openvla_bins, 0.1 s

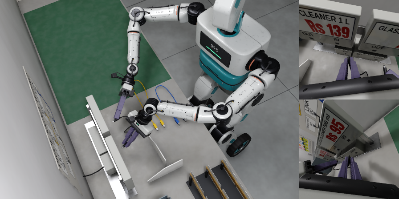R -167 87 1662, -30 94 -19, -22 13 97, 11. L -111 211 1572, -46 70 55, -68 -67 28, 10. Base. Camera 1522, -8 -53 -85

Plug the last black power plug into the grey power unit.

131 139 124 130 131 131 0 128 132 130 122 133 138 0 128 128 128
